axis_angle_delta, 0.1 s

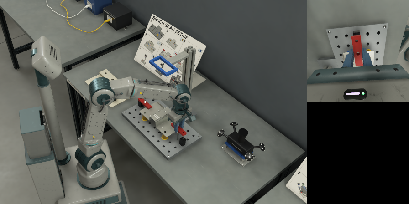R 490 -3 111, 0 0 -100, -93 -37 0, 21. Base. Camera 4 -1141 1504, 21 68 -70, 96 -28 2

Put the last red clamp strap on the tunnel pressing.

position: 0.0 0.1 -0.6; rotation: 0.82 0.55 -0.13 0.4; gripper: 0.0
base: 0.0 0.0 0.0
